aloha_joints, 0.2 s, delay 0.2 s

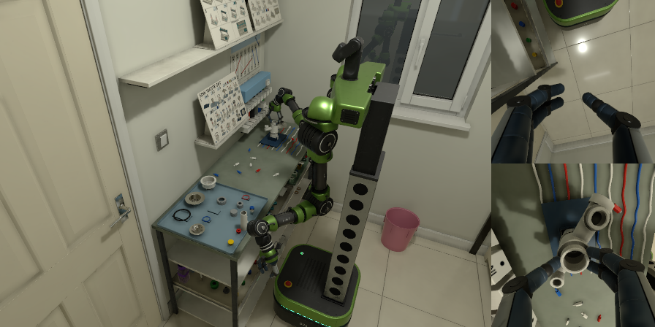R joints 42 36 75 24 -80 144, 586 -613 932, -2 1 -100, -100 5 2, 34, tips 0 -25 145, 12 27 147, -12 26 147. L joints 58 -17 114 -40 -103 -86, 160 477 765, 0 0 -100, -94 35 0, 26, tips 0 22 146, 12 -21 146, -12 -21 146. Torso joints 607. Base. Camera -167 1356 1980, 37 -74 -56, -89 -45 0
[1.010, -0.289, 1.995, -0.707, -1.805, -1.501, 0.21, 0.000, 0.022, 0.146, 0.012, -0.021, 0.146, -0.012, -0.021, 0.146, 0.727, 0.636, 1.302, 0.415, -1.393, 2.514, 0.27, 0.000, -0.025, 0.145, 0.012, 0.027, 0.147, -0.012, 0.026, 0.147, 0.607, 0.000, 0.000, 0.000]

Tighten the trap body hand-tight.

[1.010, -0.289, 1.996, -0.707, -1.805, -1.501, 0.21, 0.000, 0.022, 0.146, 0.012, -0.021, 0.146, -0.012, -0.021, 0.146, 0.687, 0.595, 1.370, 0.171, -1.287, 2.898, 0.15, 0.000, -0.012, 0.141, 0.012, 0.016, 0.144, -0.012, 0.016, 0.144, 0.607, 0.000, 0.000, 0.000]
